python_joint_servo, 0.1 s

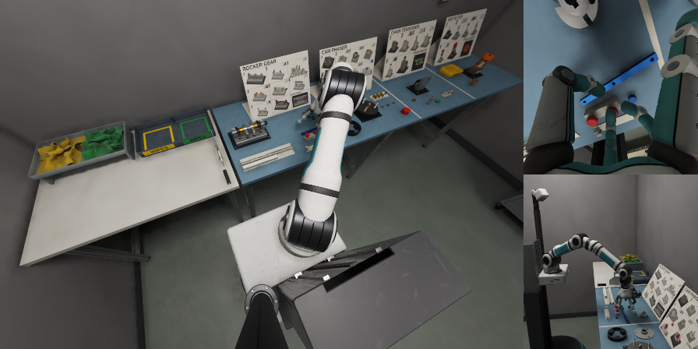R joints 39 55 67 -1 59 137, 582 -428 59, -2 -1 -100, -100 -8 2, 34, tips 0 -26 133, 111 -36 131, 14 20 133, -14 20 133, -108 -35 133. Torso joints 674. Base. Camera 4 158 783, 46 -20 -87, -39 -92 0
arm.servo_j([0.680, 0.960, 1.163, -0.020, 1.027, 2.391])
arm.gripper.move(0.034)
arm.move_thumb(0.000, -0.026, 0.133)
arm.move_index(0.111, -0.036, 0.131)
arm.move_middle(0.014, 0.020, 0.133)
arm.move_ring(-0.014, 0.020, 0.133)
arm.move_little(-0.108, -0.035, 0.133)
torso.move(0.674)
base.move(0.000, 0.000, 0.000)

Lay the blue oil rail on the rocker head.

arm.servo_j([0.707, 0.978, 1.140, -0.008, 1.029, 2.367])
arm.gripper.move(0.029)
arm.move_thumb(0.000, -0.022, 0.133)
arm.move_index(0.113, -0.037, 0.129)
arm.move_middle(0.013, 0.018, 0.133)
arm.move_ring(-0.013, 0.018, 0.133)
arm.move_little(-0.113, -0.036, 0.129)
base.move(0.000, 0.000, 0.001)
